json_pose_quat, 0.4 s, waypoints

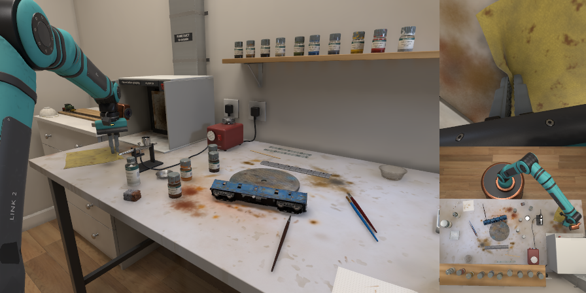R 900 10 13, 0 0 -100, -34 94 0, 6. Camera -163 -304 332, 95 -9 -29, -11 -99 -2
{"arm": {"position": [0.900, 0.010, 0.013], "rotation": [0.000, 0.173, -0.985, -0.001], "gripper": 0.006}}

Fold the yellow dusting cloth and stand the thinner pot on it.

{"arm": {"position": [0.894, 0.027, 0.047], "rotation": [0.000, 0.172, -0.985, 0.000], "gripper": 0.007}}
